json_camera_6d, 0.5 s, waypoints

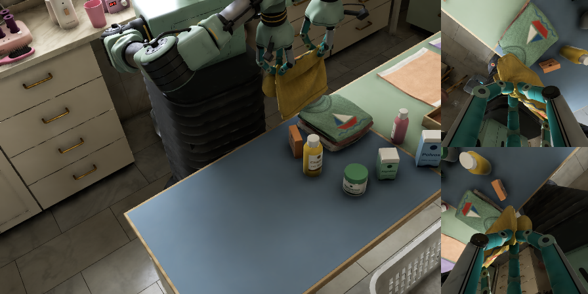R 146 -200 1102, 16 62 77, -71 -47 52, 6, tips 0 -12 146, 6 5 144, -11 5 145. L 259 -258 1142, 1 69 72, 27 70 -67, 6, tips 0 13 145, 9 -3 143, -7 -7 144. Base. Camera 1704, -12 -71 -70
{"right": {"position": [0.146, -0.200, 1.102], "rotation": [-0.687, 0.629, -0.364, -0.710, -0.474, 0.521], "gripper": 0.006, "thumb": [0.000, -0.012, 0.146], "index": [0.006, 0.005, 0.144], "middle": [-0.011, 0.005, 0.145]}, "left": {"position": [0.259, -0.258, 1.142], "rotation": [0.964, -0.196, 0.179, 0.266, 0.697, -0.667], "gripper": 0.006, "thumb": [0.000, 0.013, 0.145], "index": [0.009, -0.003, 0.143], "middle": [-0.007, -0.007, 0.144]}, "base": [0.000, 0.000, 0.000]}

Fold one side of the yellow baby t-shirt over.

{"right": {"position": [0.184, -0.212, 1.123], "rotation": [-0.628, 0.663, -0.409, -0.764, -0.425, 0.485], "gripper": 0.000, "thumb": [0.000, -0.005, 0.142], "index": [0.001, 0.001, 0.141], "middle": [-0.002, 0.002, 0.141]}, "left": {"position": [0.292, -0.276, 1.171], "rotation": [0.940, -0.248, 0.236, 0.342, 0.678, -0.651], "gripper": 0.000, "thumb": [0.000, -0.003, 0.136], "index": [-0.009, 0.005, 0.132], "middle": [0.008, 0.005, 0.131]}, "base": [0.000, 0.000, 0.000]}
